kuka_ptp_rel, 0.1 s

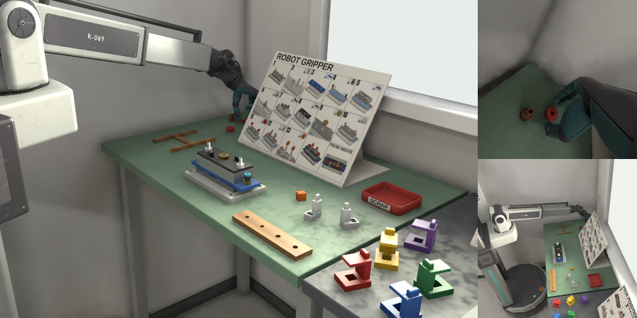R joints 1 75 246 -15 -40 25, 860 -28 27, 0 0 -100, 96 -29 0, 41, tips 15 19 122, 23 75 123, 7 76 123, -9 31 79, -18 32 70. Torso joints 708. Base. Camera -479 -951 529, 75 54 -38, 58 -81 0

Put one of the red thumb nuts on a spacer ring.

PTP_REL {A1 0.02, A2 -0.18, A3 0.7, A4 -0.04, A5 0.18, A6 0.04}
GRIP(41.2)
